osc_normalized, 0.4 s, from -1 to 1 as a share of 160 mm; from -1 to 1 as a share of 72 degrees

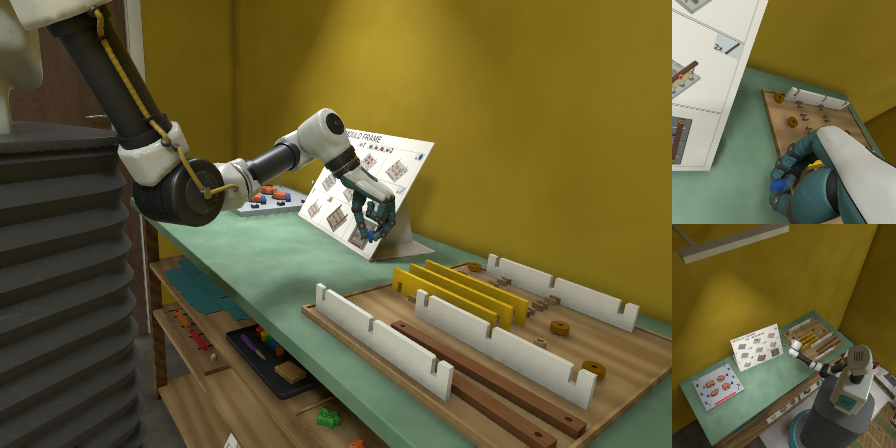R 510 -360 872, 1 0 -100, 42 -91 0, 7, tips 14 34 124, 24 57 125, 6 55 125, -10 43 56, -22 41 51. Base. Camera -276 -702 1126, 85 46 -27, 49 -87 5

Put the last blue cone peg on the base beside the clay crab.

[0.002, -0.002, -0.002, 0.000, 0.000, 0.000, 1.00, 0.000, 0.000, 0.000, 0.000, 0.000, 0.000, 0.000, 0.000, 0.000, 0.000, 0.000, 0.000, 0.000, 0.000, 0.000, 0.383, 0.406, 0.075]
